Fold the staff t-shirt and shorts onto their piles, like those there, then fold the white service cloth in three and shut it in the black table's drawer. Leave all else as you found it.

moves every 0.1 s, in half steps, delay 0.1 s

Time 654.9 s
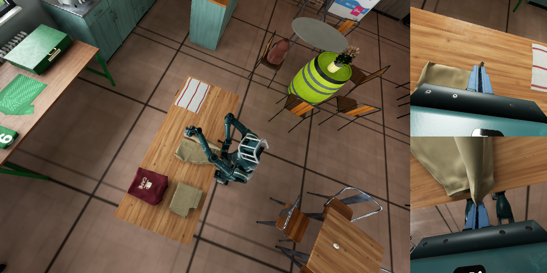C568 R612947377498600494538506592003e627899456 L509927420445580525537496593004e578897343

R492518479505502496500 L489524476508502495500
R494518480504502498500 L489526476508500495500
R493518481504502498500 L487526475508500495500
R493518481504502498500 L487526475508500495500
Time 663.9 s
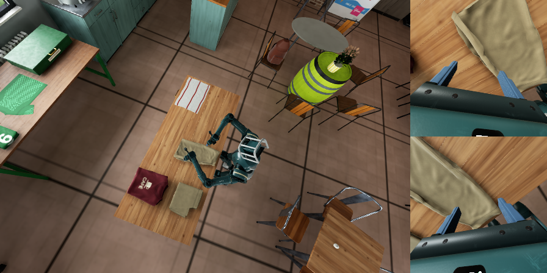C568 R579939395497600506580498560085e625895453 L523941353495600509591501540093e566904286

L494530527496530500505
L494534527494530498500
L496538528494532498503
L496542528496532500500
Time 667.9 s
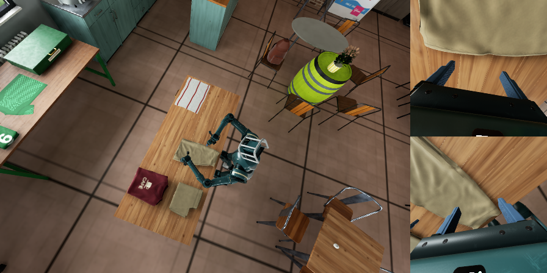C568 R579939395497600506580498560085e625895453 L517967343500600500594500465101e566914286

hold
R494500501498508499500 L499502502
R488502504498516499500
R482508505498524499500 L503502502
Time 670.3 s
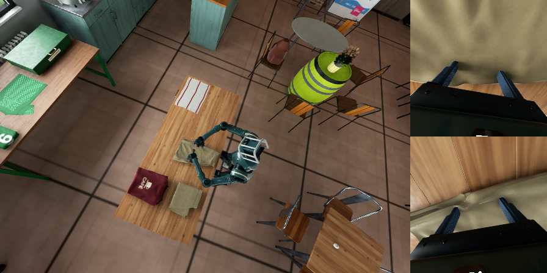C568 R551983400501600498592498462090e615918439 L533983355500600500593500464090e566921287

hold
R500502500
R500504500 L500504500
R500508500 L500508500
R500510500 L500510500
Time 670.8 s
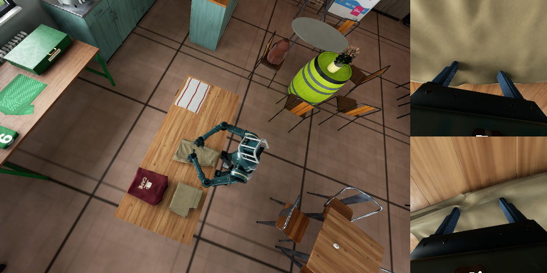C568 R551983400501600498592498462090e615918439 L533983355500600500593500464090e566922287

R500510500 L500510500
R500510500 L500510500
R500508500 L500512500
R500508500
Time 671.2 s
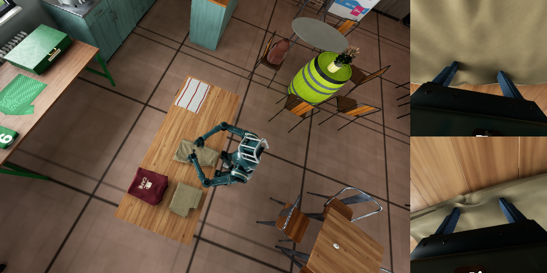C568 R551985400501600498592499462090e615919439 L533985355500600500593500464090e566922287

R500510500500500500492 L500510500498502499492
hold
L500512500
R502510501
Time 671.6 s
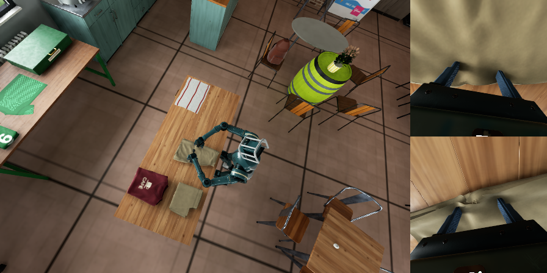C568 R551985400501600498592499462083e615919439 L533985355500600499593500463082e566922288

R500510500500500500490 L501512498501500498491
hold
R499510502
hold
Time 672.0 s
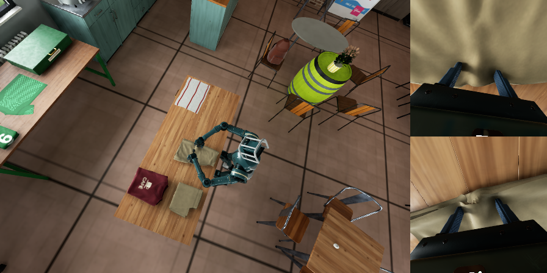C568 R552985399500600498592499462073e615919439 L533985355500600500593500463074e566923287

R499512502501500498492 L499512497498500499491
hold
hold
R502510501
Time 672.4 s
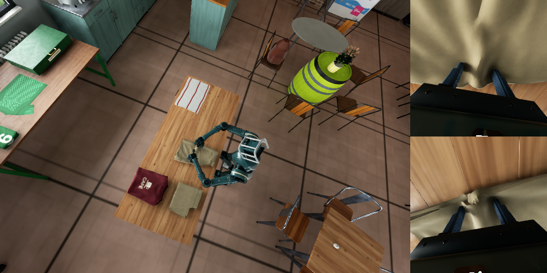C568 R551985400501600498592499462066e615919439 L533985355500600500593500463066e566923287

R502510501500500500490 L499510497498500499492
hold
R499510502 L500512500
hold
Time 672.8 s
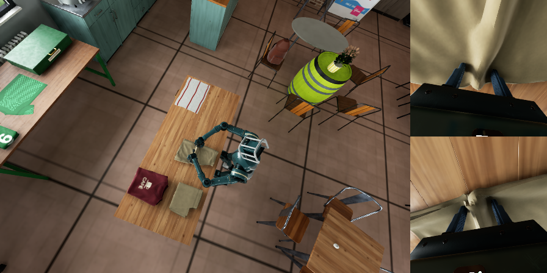C568 R552985399501600498592499462056e615919439 L533985355500600500593500463058e566923287

R499510502500500500493 L499512497500500500490
R499512502
hold
hold
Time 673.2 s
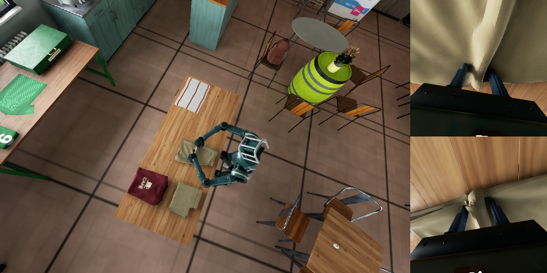C568 R551985399500600498592499462050e615919439 L533985355499600500593501463049e566923287

R499510502501500498490 L499512497498500499492
hold
hold
hold
R501512503500500500492 L500512500498500499491
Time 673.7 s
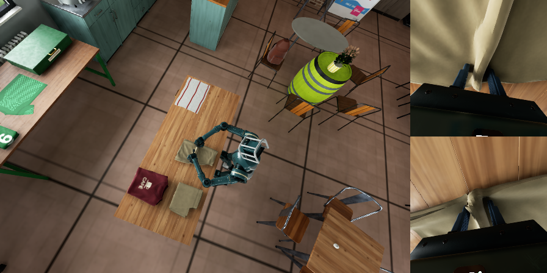C568 R551985400501600498592499462041e615919439 L533985355500600500593500463041e566923287

hold
hold
R499510502
R499510502501500498490 L499512497500500500490
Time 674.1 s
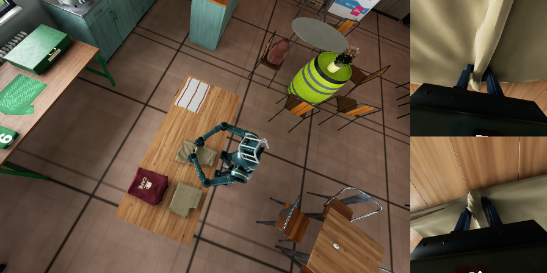C568 R551985400500600498592499462033e615919439 L533985355500600499593500463033e566923288

L499512497501500498490
R502512501 L499512497499498497490
L498512499498498499500
R497502501 L497502501500500500508
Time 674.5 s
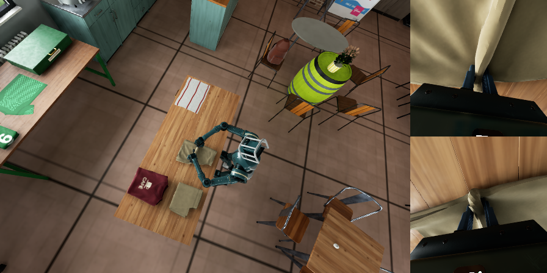C568 R551985400501600498592499462024e615919439 L533984355501600500593499464017e566923287

hold
R500504500500500500504
hold
hold
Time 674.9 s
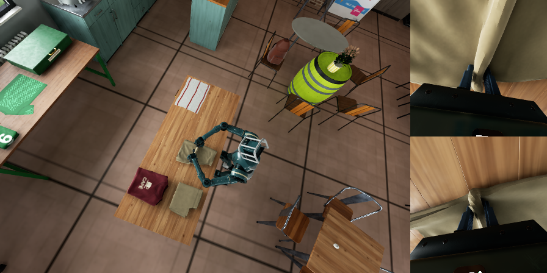C568 R551985400501600498592499462028e615919439 L533984355500600500593500464025e566923287

R500504500500500500497
hold
L500504500
R500506500500500500494 L500506500500500500493
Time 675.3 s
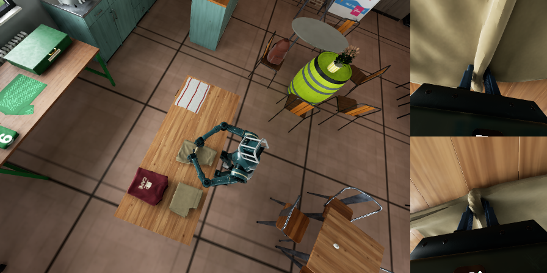C568 R551985400501600498592499462025e615919439 L533984355500600500593500464025e566923287

L500506500
R499508502 L500506500
L500508500
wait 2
R500506500500500500493 L498508499498500499494
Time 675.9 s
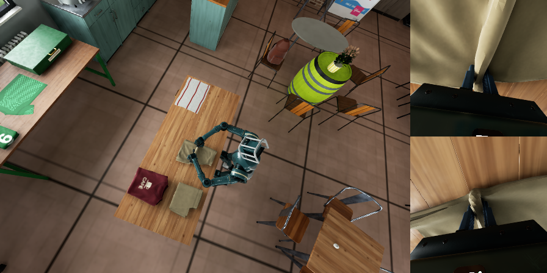C568 R551985400501600498592499462020e615919439 L533984355500600500593500464019e566923287

hold
R499508502 L500508500500500500493
hold
R500508500501500498494 L498508499500500500494
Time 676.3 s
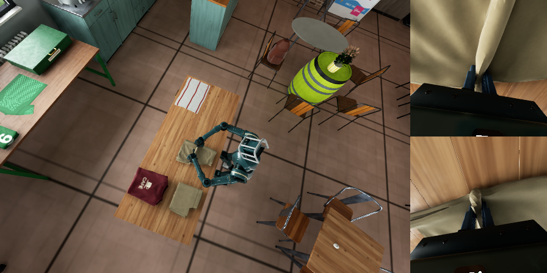C568 R551985399500600498592499462014e615919439 L533984355501600500593499464014e566923288

hold
R500508500500500500495 L498508499500500500495
R500508500498500499495 L500508500500500500495
L501508498498500499495
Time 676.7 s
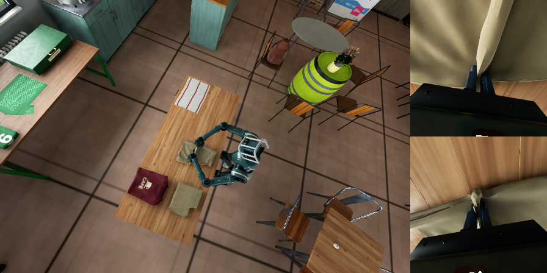C568 R551985400500600498592499461007e615919439 L533984355500600500593500464009e566923287

L499506497498500499495
L498508499
hold
R500506500
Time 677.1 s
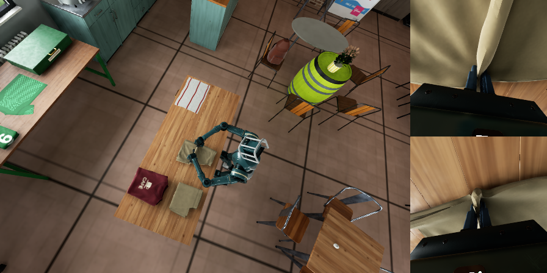C568 R551985400501600498592499461007e615919439 L533984355501600500593499464009e566923288

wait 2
R503494499 L502494497
R504480500 L503480495
R506460499502498501500 L504462493
R508446498 L507448493499500502500
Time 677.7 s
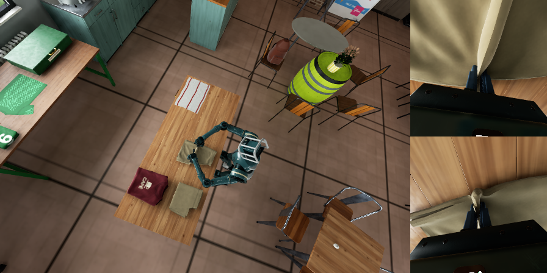C568 R551982400501600498592498462007e615918439 L533982354501600500593499464008e566922287

R510442499501500498500 L510442492
R510442499499500497500 L512442493
R511442498499498497500 L512442493499498497500
R514442497499498497500 L513442491
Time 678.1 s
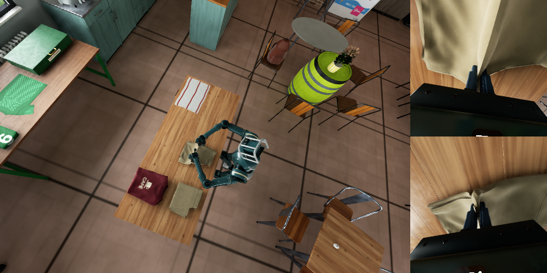C568 R553969399501600498593498462007e616912441 L536969353500600500593500464008e566917284

R514442497499498497500 L515442491498498496500
R514446497499498497500 L515446491e500470493
R511458498499500497500 L513456491
R508468498499500497500 L510468495498500499500
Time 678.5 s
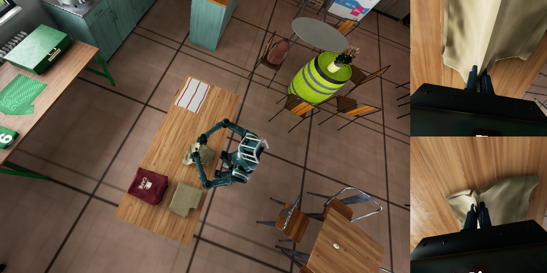C568 R556958398503600497593496464007e616906442 L539957352502600499594498465008e566912283

R506484499 L505482496
R502496501
hold
R501500503
hold
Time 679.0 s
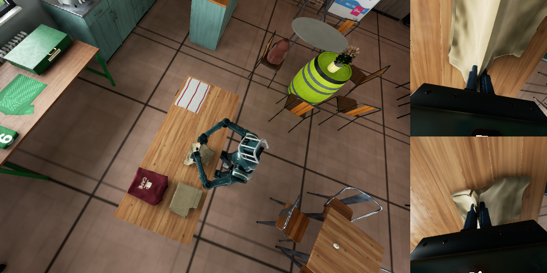C568 R557954397504600497593495464007e617904442 L540954351503600499594497465008e566910282

hold
R502498501 L501498498
R507484500 L505484496
R515468495501502498500 L513466494499500497500
R525448490499502497500 L525446490
R535436486498502496500 L533434485498502496500e506462487
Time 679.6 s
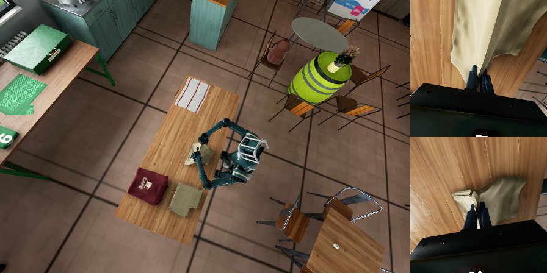C568 R559951397504600497593495464007e617902443 L542951351504600499593496465008e567909282

R540432485499502494500 L538430484498502496500e508450488
R544434483500504496500 L541434484498502496500e512448481
R547440482500504496500e516452505 L544440483499502494500e515444481
R548444481498502496500e517448506 L548442481499502494500e519442481
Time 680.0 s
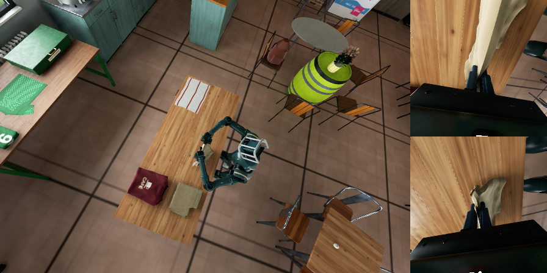C568 R567937393507600496592492462007e619895444 L550937347505600497593494463008e568899279

R551450480498502496500e518456505 L552448481498502496500e517452480
R553454479499502494500e519454503 L553454479497500493500e520458480
R557458477497500493500e519458503 L554456478497500493500e519466481
R559458474497500493500 L557456477497500493500e520466480
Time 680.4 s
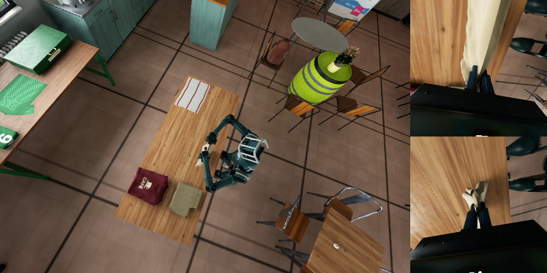C568 R578926389509599495591490460007e623885446 L561925343509600496592490463008e572889274

R561460475497500493500 L560460477497500493500e523466479
R564464474497500493500 L564464474498500492500e522474476
R569468473498500492500 L567468474498500492500e519482477
R570470471498500492500 L569468473497500493500
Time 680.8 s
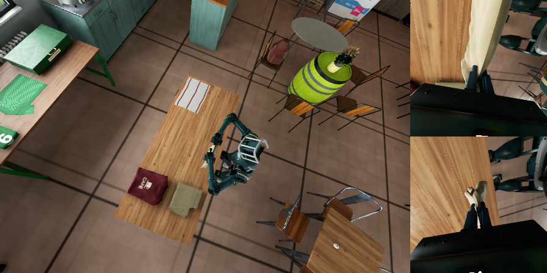C568 R592917383513599493591485460007e627879446 L574917338513599495592486463008e577882269

R571472470497500493500 L572472472495500492500
R573476471497500493500 L572476472497500493500
R561482475497500493500 L563482476497500493500
R545490481 L547488482
